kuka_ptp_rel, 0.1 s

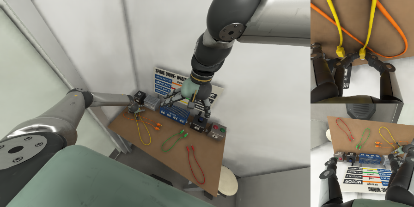R joints 123 15 -92 111 -84 32 97, 412 -6 482, 0 0 -100, 0 100 0, 126, tips 0 -75 145, 23 103 129, 0 73 147, -23 103 129. L joints 62 45 -104 72 -38 -37 62, 607 424 19, 38 33 -86, -66 75 0, 7, tips 0 14 144, 23 -96 135, 0 -11 146, -23 -96 135. Torso joints 911. Base. Camera 129 29 814, 61 23 -76, 35 -94 0

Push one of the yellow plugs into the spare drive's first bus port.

R: PTP_REL {A1 1.04, A2 0.15, A3 -1.92, A4 1.20, A5 2.62, A6 -0.37, A7 -1.27}
R: GRIP(117.8)
R: SET_thumb({thumb_x 0.0, thumb_y 3.4, thumb_z 0.1})
R: SET_middle({middle_x 0.0, middle_y -3.1, middle_z 0.0})
L: PTP_REL {A1 0.45, A2 0.69, A3 0.22, A4 1.07, A5 -0.69, A6 -0.26, A7 0.24}
L: GRIP(0.0)
L: SET_index({index_x 0.0, index_y 2.4, index_z 1.2})
L: SET_ring({ring_x 0.0, ring_y 2.1, ring_z 0.9})
